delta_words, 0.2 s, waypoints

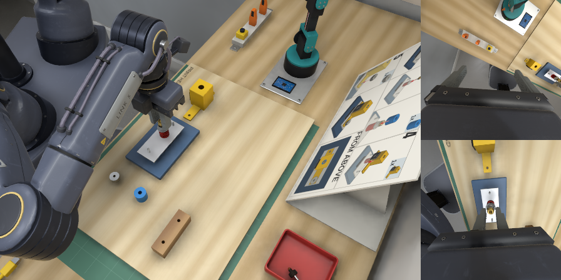R -118 598 441, 0 100 0, 83 0 -56, 21. L 58 437 786, 0 100 0, -19 0 -98, 110. Base. Camera 1459, -2 84 55, 100 2 0

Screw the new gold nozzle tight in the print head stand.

R away 1 tipaway 0 close 21 L right 0 B500500500
